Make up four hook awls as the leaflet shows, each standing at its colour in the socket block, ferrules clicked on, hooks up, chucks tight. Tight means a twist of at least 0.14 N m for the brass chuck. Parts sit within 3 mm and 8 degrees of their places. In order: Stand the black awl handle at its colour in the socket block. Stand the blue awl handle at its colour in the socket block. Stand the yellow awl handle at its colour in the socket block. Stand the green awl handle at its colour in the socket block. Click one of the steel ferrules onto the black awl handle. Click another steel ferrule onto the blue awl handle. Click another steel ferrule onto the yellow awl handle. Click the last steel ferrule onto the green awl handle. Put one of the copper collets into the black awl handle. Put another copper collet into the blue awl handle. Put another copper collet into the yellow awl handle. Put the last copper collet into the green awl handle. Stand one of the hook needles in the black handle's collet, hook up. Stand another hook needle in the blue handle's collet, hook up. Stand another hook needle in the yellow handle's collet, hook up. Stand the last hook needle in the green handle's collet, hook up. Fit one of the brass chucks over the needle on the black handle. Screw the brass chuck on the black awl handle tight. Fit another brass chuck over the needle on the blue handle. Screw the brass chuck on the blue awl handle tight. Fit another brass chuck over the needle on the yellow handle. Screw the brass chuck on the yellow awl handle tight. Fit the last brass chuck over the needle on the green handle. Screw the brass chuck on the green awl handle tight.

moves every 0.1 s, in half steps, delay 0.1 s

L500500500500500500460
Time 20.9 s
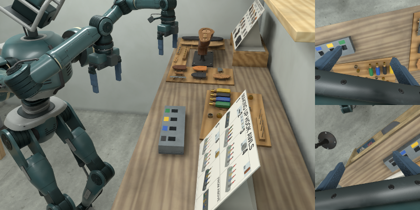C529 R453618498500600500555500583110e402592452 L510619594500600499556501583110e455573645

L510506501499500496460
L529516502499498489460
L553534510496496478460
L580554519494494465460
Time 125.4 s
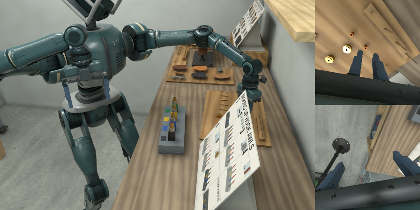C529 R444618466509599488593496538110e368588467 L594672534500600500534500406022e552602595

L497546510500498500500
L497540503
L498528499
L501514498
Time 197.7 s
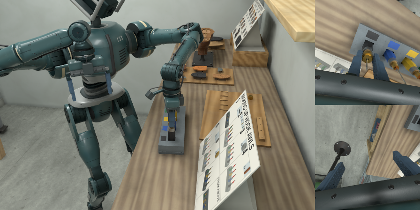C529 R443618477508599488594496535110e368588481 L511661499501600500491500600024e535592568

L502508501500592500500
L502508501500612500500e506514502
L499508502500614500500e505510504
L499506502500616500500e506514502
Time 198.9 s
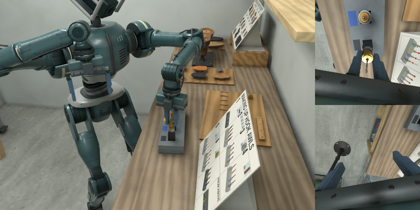C529 R443618477508599488594496535110e368588481 L512661499499600500587501451024e538599569

L502506499501616498500
L502506499499616498500e501508498
L501506498498616499500
L501506498500616500500
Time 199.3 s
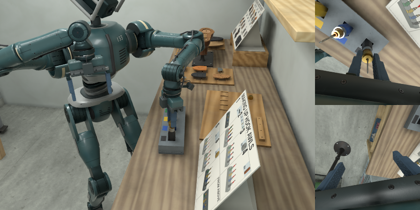C529 R443618477508599488594496535110e368588481 L512661499500600501523501403024e538600569

L501506498500616500500e501510498
L501504498498616499500
L500504500498616499500e502506501
L500506500500616500500
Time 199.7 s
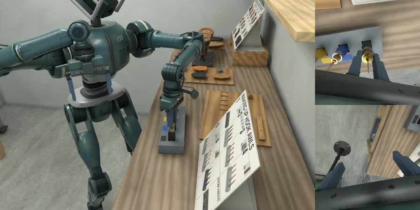C529 R443618477508599488594496535110e368588481 L512661499500600501444501417024e538602569

L498506499500616500500e500504500
L498506499500616500500
L498506499500608500500
L498506499500570500500
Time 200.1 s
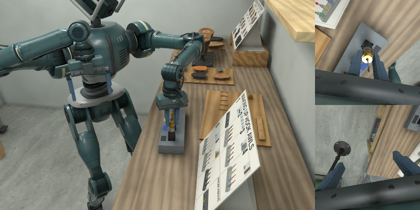C529 R443618477508599488594496535110e368588481 L511661499501600500401501485024e538603569

hold
L500504500500506500500
hold
hold
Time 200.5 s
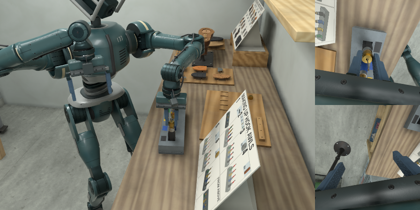C529 R443618477508599488594496535110e368588481 L511661499501600500401501516024e538604569

L500506500500500500515
L500506500500500500510
L500504500
hold
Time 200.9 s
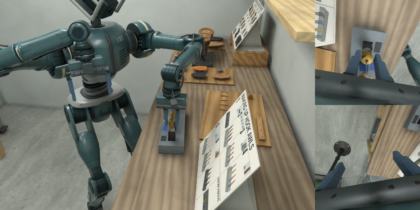C529 R443618477508599488594496535110e368588481 L511662499501600500401501517034e538604569

L500498500500492500500
L500498500500454500500e499490502
L500496500500412500500
L500498500500390500500
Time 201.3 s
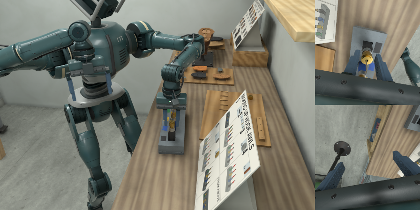C529 R443618477508599488594496535110e368588481 L511662499501600500400501504034e538604569

L500500500499388502500e500494500
L502502501500388500500
L500500500500386500500
L498500501500386500500e499490502
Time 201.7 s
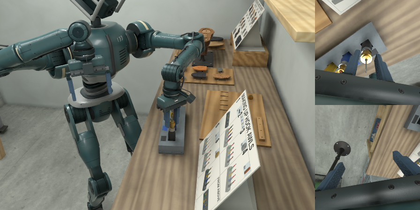C529 R443618477508599488594496535110e368588481 L512661499500600500428501431034e538602569

L498500501500386500500
L500500500500386500500
L500500500500386500500e498492499
L502500499500386500500
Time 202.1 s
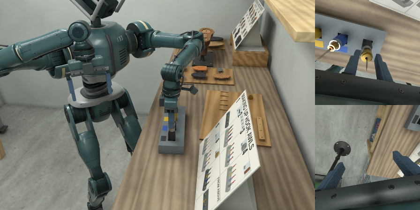C529 R443618477508599488594496535110e368588481 L511661499500600500502500400034e538601569

L501500498500388500500
L498502499500386500500e498492499
L498500499500386500500
L500500500500386500500
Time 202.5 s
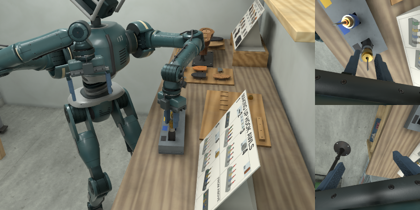C529 R443618477508599488594496535110e368588481 L511662499500600500574500433034e538599569

L502502501500386500500e498488501
L501502502500386500500
L500498500500388500500
L498498499499388502500e498492499
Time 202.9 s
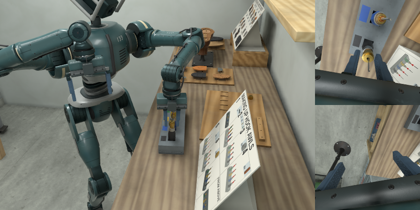C529 R443618477508599488594496535110e368588481 L512662499500600500600500510034e537597569

L500500500500386500500
L500500500500386500500e496488499
L500500500500386500500
L499500502500386500500e496484501
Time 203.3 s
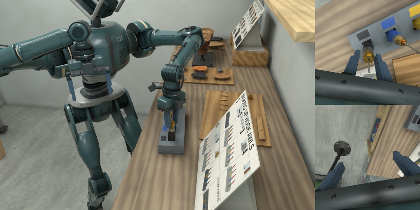C529 R443618477508599488594496535110e368588481 L511662499500600500561500579034e537595569

L499500502500386500500
L498498499498386499500
L500500500498386499500e494484498
L500500500500386500500
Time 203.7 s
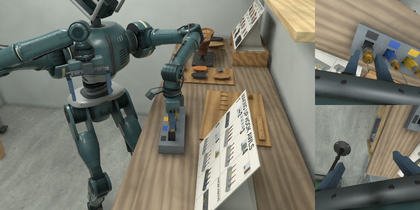C529 R443618477508599488594496535110e368588481 L511661499500600499483501599034e536593569

L500500500500394500479
L500500500500432500500
hold
hold
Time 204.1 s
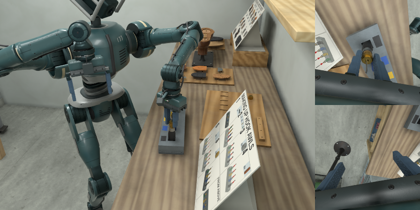C529 R443618477508599488594496535110e368588481 L511662499501600500424501565024e535590568

L500500500500508500500
L500500500500546500500e502502501
L502500501500588500500
L502498501500608500500e506510502
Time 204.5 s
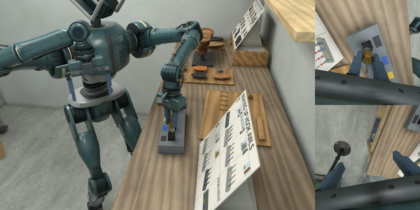C529 R443618477508599488594496535110e368588481 L511662499501600500432501573023e535590568

L502498499500612500500
L502498499500614500500
L502500499500614500500e504512501
L501500498498614499500
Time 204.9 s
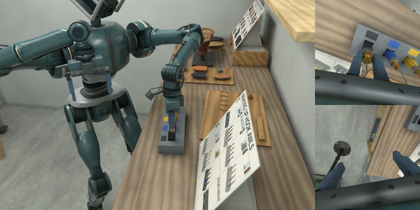C529 R443618477508599488594496535110e368588481 L511662499500600500505500600023e536594569

L501500498498614499500
L501500498498614499500e502508499
L499500498500614500500
L499500498500614500500
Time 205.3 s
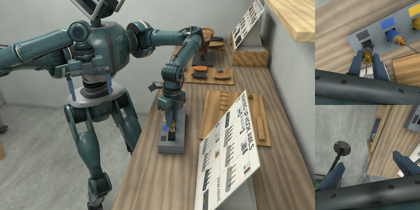C529 R443618477508599488594496535110e368588481 L512662499500600500576500565023e537596569

L499500498500616500500e502510501
L501500498500614500500
L501500498498614499500
L499502498498614499500e502506501
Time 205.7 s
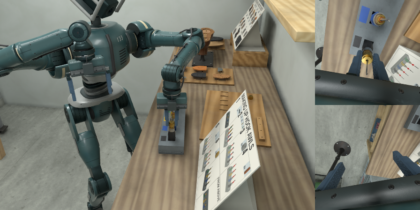C529 R443618477508599488594496535110e368588481 L512662499500600500599501487023e537598569

L499500498500614500500
L499500498500614500500
L499500498500614500500e501504502
L501500498498614499500
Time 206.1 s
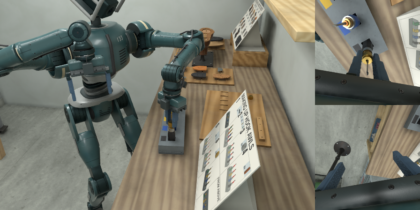C529 R443618477508599488594496535110e368588481 L512662499499600501559501419023e538600569

L501500498498614499500
L501500498498614499500
L500500500498614499500e503504503
L500498500499614502500
